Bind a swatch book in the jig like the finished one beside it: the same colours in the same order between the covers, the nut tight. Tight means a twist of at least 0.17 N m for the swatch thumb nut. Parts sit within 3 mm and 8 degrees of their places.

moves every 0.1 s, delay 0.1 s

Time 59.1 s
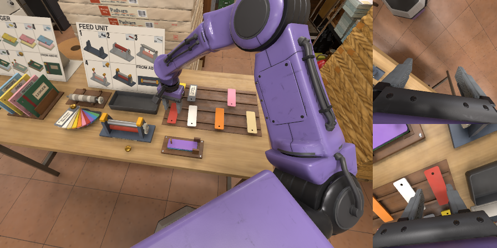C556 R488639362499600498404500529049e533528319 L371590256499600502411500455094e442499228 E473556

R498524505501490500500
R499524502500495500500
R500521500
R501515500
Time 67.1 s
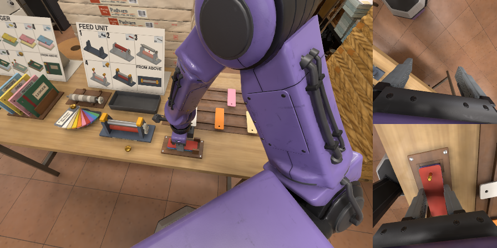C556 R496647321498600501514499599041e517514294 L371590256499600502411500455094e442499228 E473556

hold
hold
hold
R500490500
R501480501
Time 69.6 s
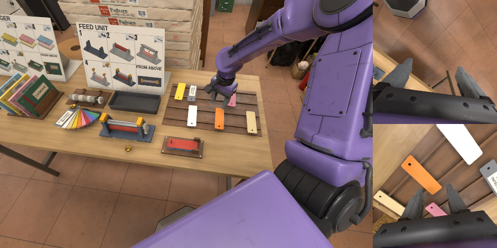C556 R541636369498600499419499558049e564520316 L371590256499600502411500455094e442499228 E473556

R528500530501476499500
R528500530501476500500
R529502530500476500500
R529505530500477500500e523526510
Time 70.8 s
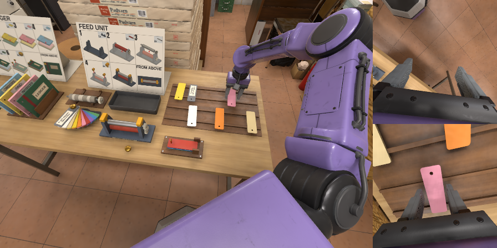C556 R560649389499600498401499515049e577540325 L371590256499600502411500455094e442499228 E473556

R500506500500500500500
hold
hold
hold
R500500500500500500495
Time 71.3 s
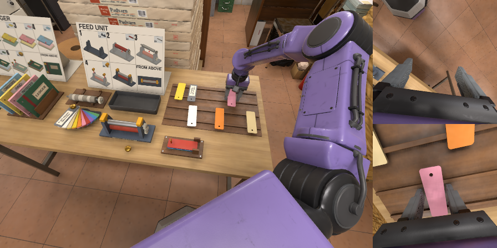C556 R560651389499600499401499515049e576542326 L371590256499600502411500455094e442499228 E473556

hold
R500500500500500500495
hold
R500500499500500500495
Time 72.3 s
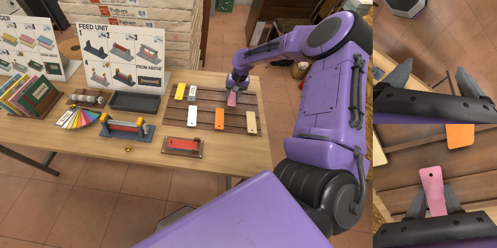C556 R560651389499600499401499515039e576542326 L371590256499600502411500455094e442499228 E473556

R500488500
R499478499
R498471497500501500500
R493466491500507500500e502477487
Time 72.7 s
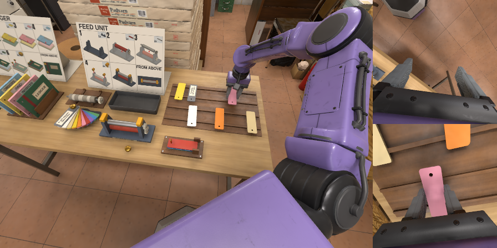C556 R560646389499600499401499515039e576540325 L371590256499600502411500455094e442499228 E473556

R487466484500513500500e498473485
R479473477499518500500e491471485
R474481473499521499500e485471486
R471490470499523499500
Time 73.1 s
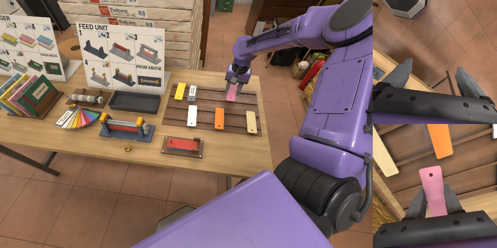C556 R554635382498600499405499532039e574528319 L371590256499600502411500455094e442499228 E473556

R470496468499524500500
R469498467500524500500
R470499467500523501500
R469498468500523500500
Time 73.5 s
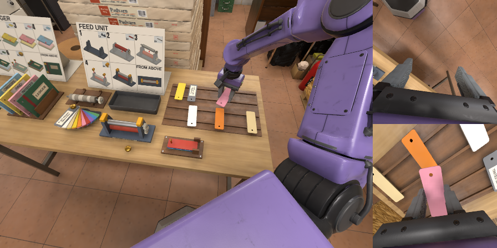C556 R544634373499600499416499555039e568522316 L371590256499600502411500455094e442499228 E473556

R469499467500523501500
R469498467500524500500
R469498467499524500500e472485485
R470498467499523500500
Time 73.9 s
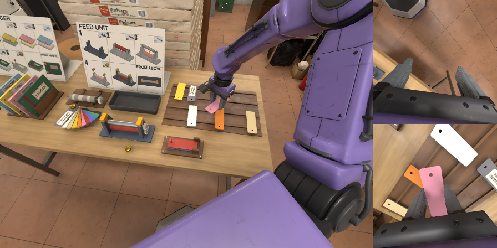C556 R534634361499600500434499575039e558515312 L371590256499600502411500455094e442499228 E473556

R470499468500523501500
R470499468500523501500
R470499467500523500500
R470499467499523500500
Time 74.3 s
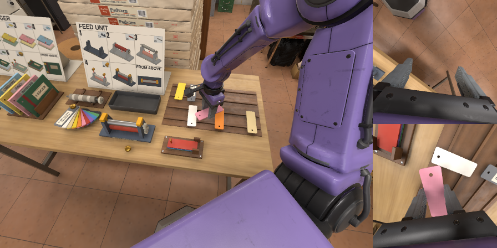C556 R522633349498600501460499592039e545510305 L371590256499600502411500455094e442499228 E473556

R470499466499524500500
R470499467500524500500
R470498467500523501500
R470498468500523501500e477495477
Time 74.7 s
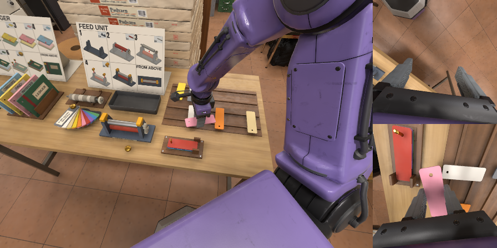C556 R512633339499600501484499599039e537508299 L371590256499600502411500455094e442499228 E473556

R471498468500522501500e479496478
R472499470499519500500
R475500473499514500500
R478502477499508500500
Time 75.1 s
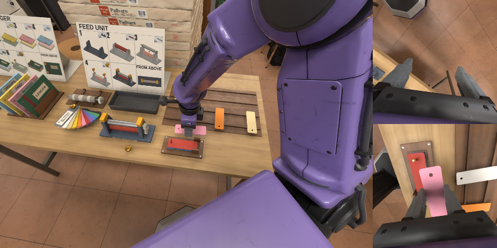C556 R501633327499600501510499599039e527506289 L371590256499600502411500455094e442499228 E473556

R482504480
R487508485
R491510490
R495510495
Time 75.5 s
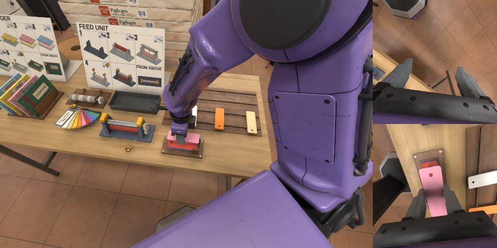C556 R496635322499600501513499599039e523507287 L371590256499600502411500455094e442499228 E473556

R497508498
R500505500
R501503500
hold
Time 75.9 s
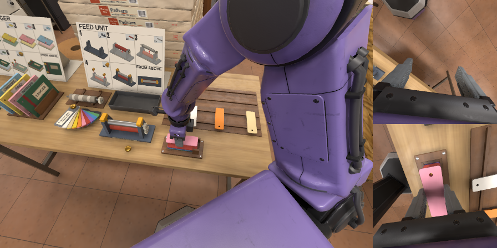C556 R495637321498600501513500599039e522508288 L371590256499600502411500455094e442499228 E473556

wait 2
R500501500
R500501501
R500503501
R500503501
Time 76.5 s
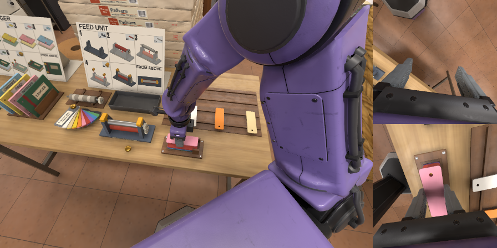C556 R495637321498600501513500599039e521509288 L371590256499600502411500455094e442499228 E473556

R500504500
R500505500
R500505499
R500506500
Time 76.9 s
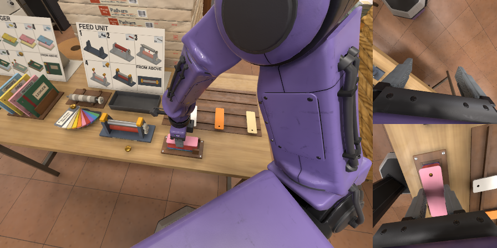C556 R495639322498600501513500599039e521509289 L371590256499600502411500455094e442499228 E473556

R500506500
R500507500
R500508500
R500510500
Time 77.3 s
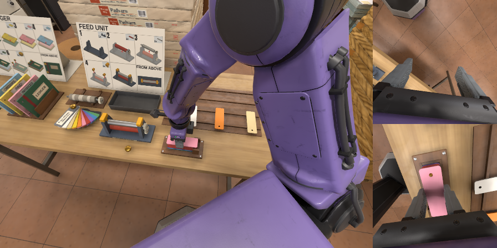C556 R495641321498600501513500599039e519511291 L371590256499600502411500455094e442499228 E473556

R500511500
R500511500
R500509500
R500506500
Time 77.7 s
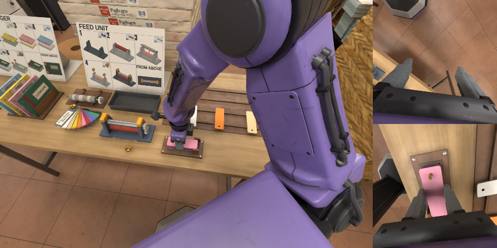C556 R495645321499600501513500599039e518513293 L371590256499600502411500455094e442499228 E473556

R500503500
R501502500
hold
hold
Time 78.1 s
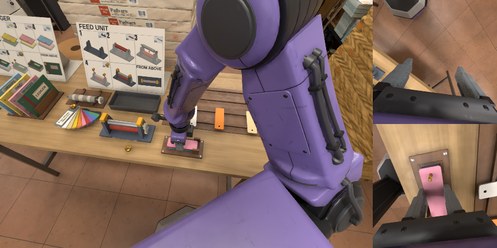C556 R495646322498600501513499599039e517514293 L371590256499600502411500455094e442499228 E473556

hold
R500500500500500500514
R500500500500500500510
hold
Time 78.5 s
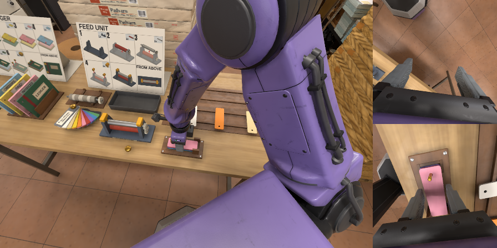C556 R495646322498600501513499599053e517514294 L371590256499600502411500455094e442499228 E473556

hold
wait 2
R500490500
R501481501
R508472506500499500500
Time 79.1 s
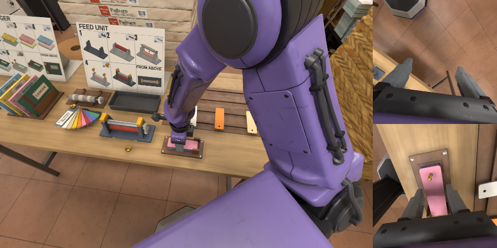C556 R495644322499600501513500599049e518512292 L372590256499600502411500455094e442499228 E473556

R516471511500496500500
R522478516500490500500
R523488517500483500500
R522496518500479500500e525498516
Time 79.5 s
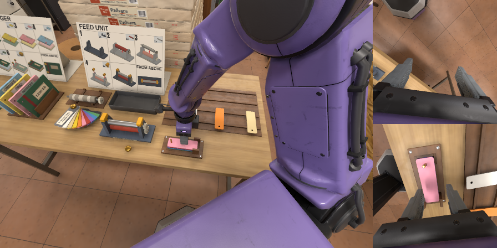C556 R501636325498600501506499600049e524508290 L371590256499600502411500455094e442499228 E473556

R521500518500477500500
R521501517500476500500
R522501517500476500500
R522501517500476500500
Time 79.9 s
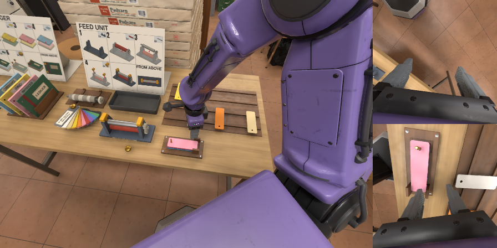C556 R508636331498600500480499598049e533507296 L372590256499600502411500455094e442499228 E473556

R522501517500477499500
R521501517501477499500
R521501516501477500500
R521501516501476500500
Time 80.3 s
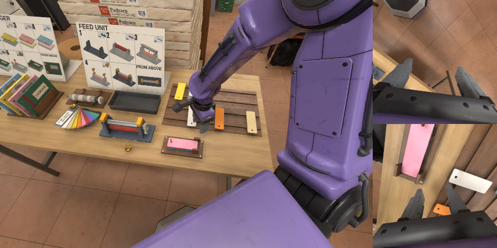C556 R516636337498600500453499589049e540508301 L371590256499600502411500455094e442499227 E473556

R522501516500476500500
R522501517500476500500
R522501517500477500500
R521501517500477499500e527507511
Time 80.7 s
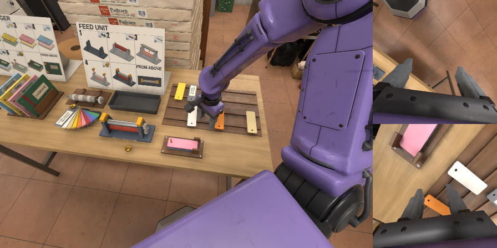C556 R523636343498600499430499572049e548510305 L371590256499600502411500455094e442499228 E473556

R522501516500477499500
R522502516500476499500
R522502517500476500500
R522504517500476500500
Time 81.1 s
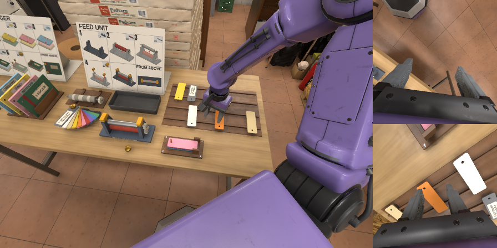C556 R532637350499600499412499547049e560513309 L371590256499600502411500455094e442499228 E473556

R521506516501477500500
R519511514501477500500
R517516513500478500500
R512522509500484500500
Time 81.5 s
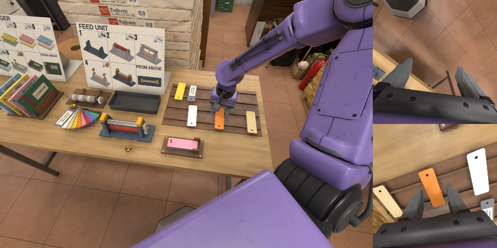C556 R539640355499600499402499521049e568518313 L371590256499600502411500455094e442499228 E473556

R507525505
R502525502e496514514
R500521500e495512512
R500515500e496509509
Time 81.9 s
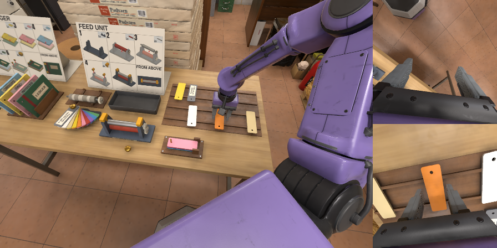C556 R540647356499600498401499514049e568522316 L371590256499600502411500455094e442499227 E473556

R500510500e497506506
R500506500
R500503500500499500500
hold
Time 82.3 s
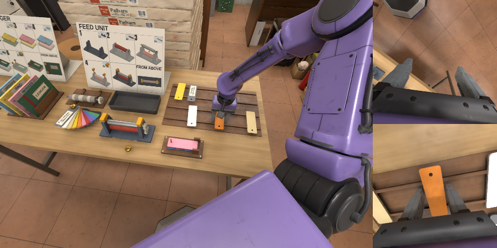C556 R541651357499600498401499514049e567525319 L371590256499600502411500455094e442499228 E473556

hold
hold
R500499499500500500495
hold
R500500500500500500495
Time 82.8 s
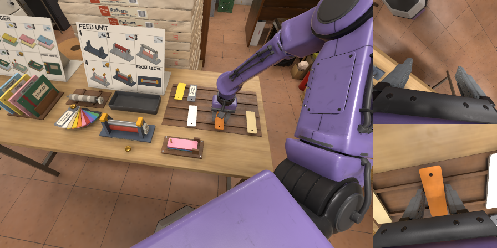C556 R541651357499600498401499513044e567525319 L371590256499600502411500455094e442499228 E473556

R500500500
R500500500500500500495
hold
R500500500500500500495
